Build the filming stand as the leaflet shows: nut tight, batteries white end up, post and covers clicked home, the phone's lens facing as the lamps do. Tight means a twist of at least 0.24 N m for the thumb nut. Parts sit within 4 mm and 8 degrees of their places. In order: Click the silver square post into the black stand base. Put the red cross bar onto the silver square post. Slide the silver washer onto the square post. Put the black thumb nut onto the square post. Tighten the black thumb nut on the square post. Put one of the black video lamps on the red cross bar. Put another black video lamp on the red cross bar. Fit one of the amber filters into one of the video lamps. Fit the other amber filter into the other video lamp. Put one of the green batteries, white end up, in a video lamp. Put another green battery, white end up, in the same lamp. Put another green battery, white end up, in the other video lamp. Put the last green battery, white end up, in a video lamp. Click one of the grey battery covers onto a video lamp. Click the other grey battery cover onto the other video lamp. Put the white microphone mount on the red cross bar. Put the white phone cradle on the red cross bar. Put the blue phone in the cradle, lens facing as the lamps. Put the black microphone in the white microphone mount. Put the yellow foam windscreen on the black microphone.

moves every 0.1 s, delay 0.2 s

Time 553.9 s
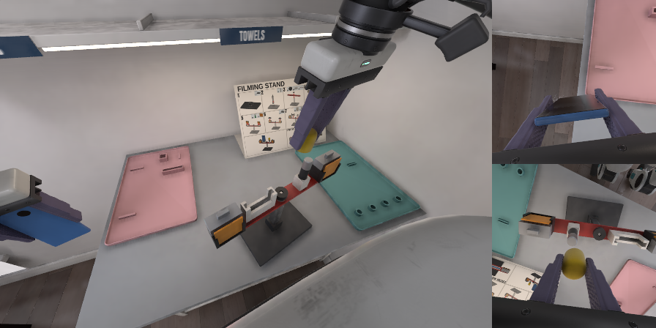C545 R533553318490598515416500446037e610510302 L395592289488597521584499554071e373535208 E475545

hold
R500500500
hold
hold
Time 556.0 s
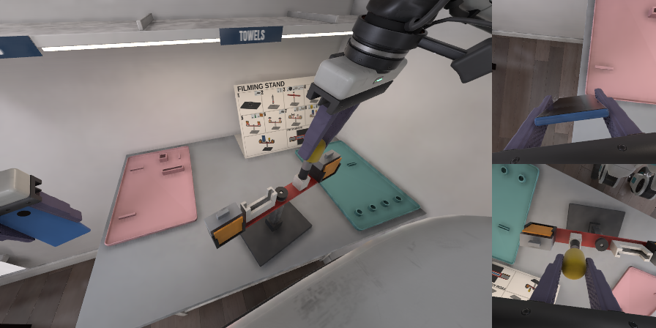C545 R537557315490599514416500445037e614515300 L395592289488597521584499554071e373535208 E475545

hold
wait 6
R499500500
hold
hold
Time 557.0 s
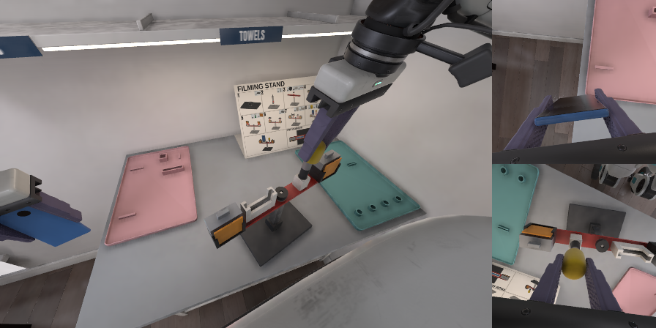C545 R537558315490599514416500445037e614515299 L395592289488597521584499554071e373535208 E475545

hold
R500501500
hold
hold
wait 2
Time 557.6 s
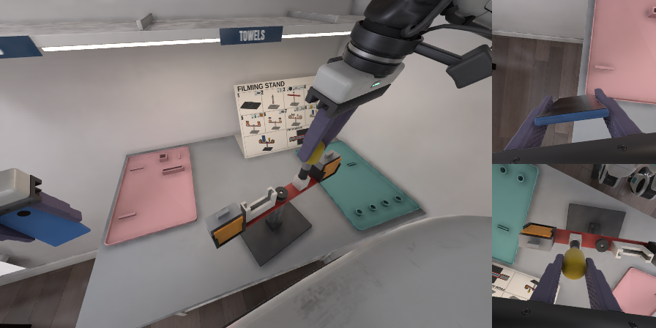C545 R537558315490599514416500445037e614515300 L395592289488597521584499554071e373535208 E475545

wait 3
R499500501
R499501501
R500502500
R501502500
R500502500
R500502500
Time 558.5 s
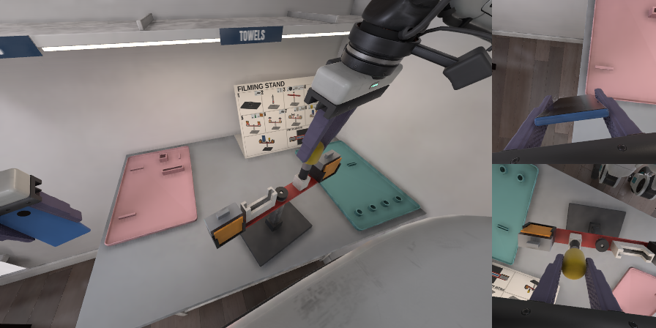C545 R536559315490599514416500445037e614515300 L395592289488597521584499554071e373535208 E475545

R500502500
hold
R500501500
R500502500
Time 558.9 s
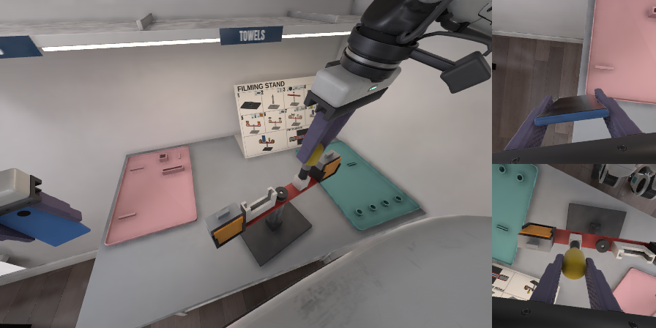C545 R536559315490599514416500445037e614516300 L395592289488597521584499554071e373535208 E475545

R500502500
R500502500
R499502499
hold
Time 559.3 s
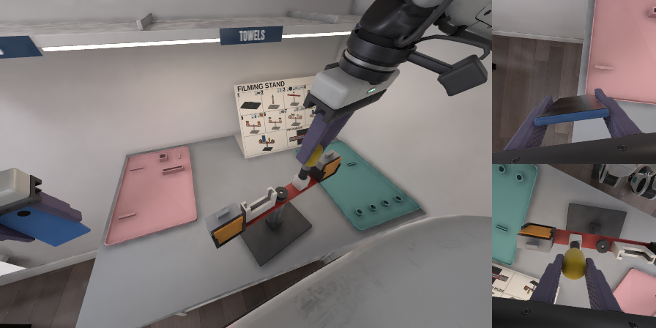C545 R536560315490599514416500445037e614516300 L395592289488597521584499554071e373535208 E475545

R500501500
R501502500
R501502500
R500502500
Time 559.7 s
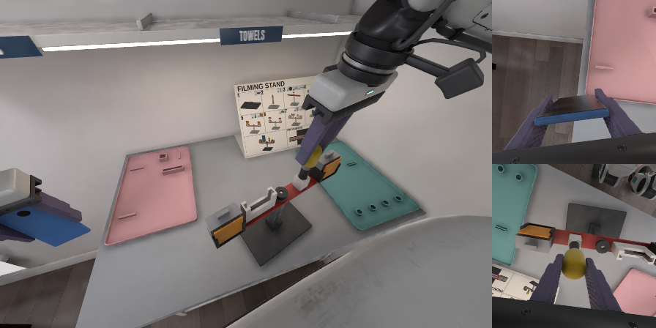C545 R536561315490599514416500445037e614516300 L395592289488597521584499554071e373535208 E475545

R500502500
R500502500
R500502500
R500503500
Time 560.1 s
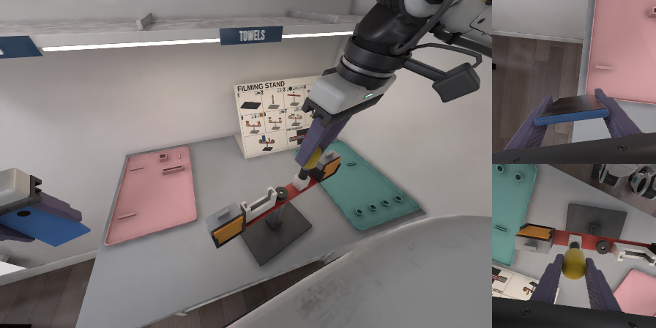C545 R536562315490599514417500445037e614517300 L395592289488597521584499554071e373535208 E475545

R500503501
hold
R500501501
R501502500
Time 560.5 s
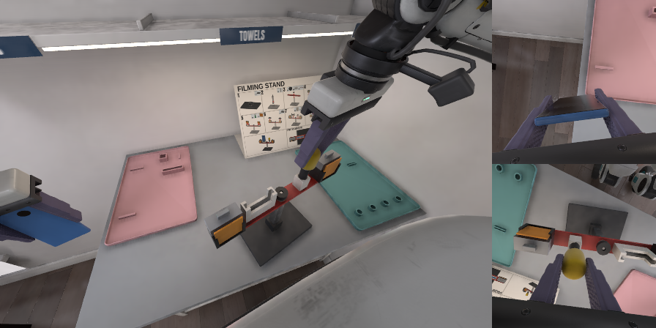C545 R536563316491599514417500445037e614517300 L395592289488597521584499554071e373535208 E475545

R501502500
R500502500
R500502500
R500502499
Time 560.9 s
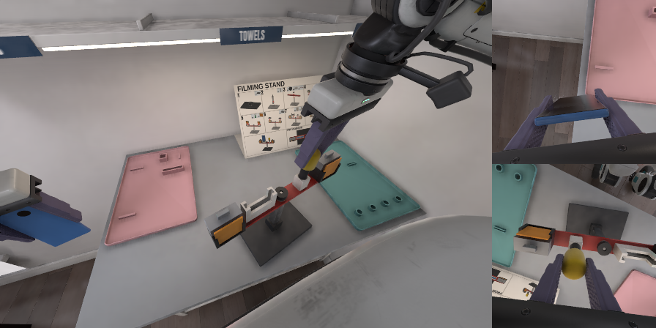C545 R536563316490599514416500445037e615518300 L395592289488597521584499554071e373535208 E475545

R500502499
R500502500
R500502500
R500503500
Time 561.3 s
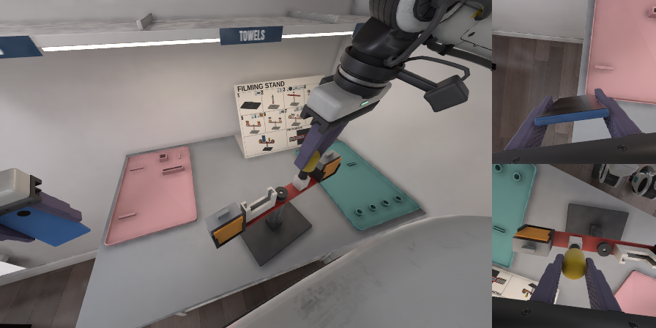C545 R536564316490599514416500445037e615518300 L395592289488597521584499554071e373535208 E475545

hold
R500502500
R500502500
R500503500
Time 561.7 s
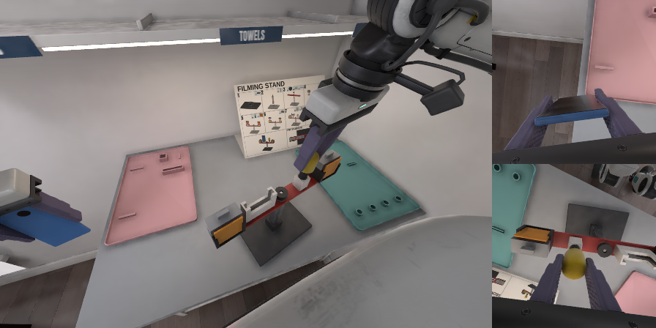C545 R536565316490599514416500445037e615518300 L395592289488597521584499554071e373535208 E475545

R500503500
R501503500
R501503500
R500500500
